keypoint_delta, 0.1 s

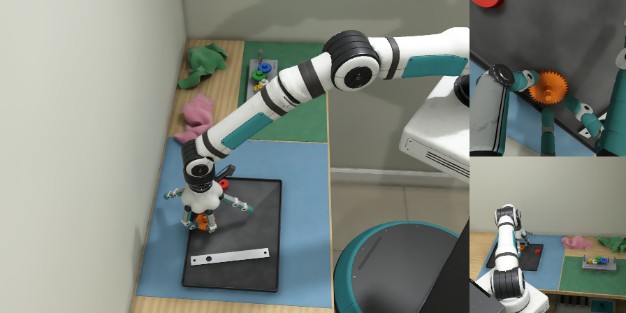R -116 1276 830, 0 100 0, -21 0 -98, 46, tips 0 -31 147, 113 -36 129, 18 25 146, -18 25 147, -113 -37 129. Camera 1307, -2 78 63, 100 3 0

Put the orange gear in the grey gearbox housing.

R500502500499499495501499504i500499500m500500500r500500500l500500500
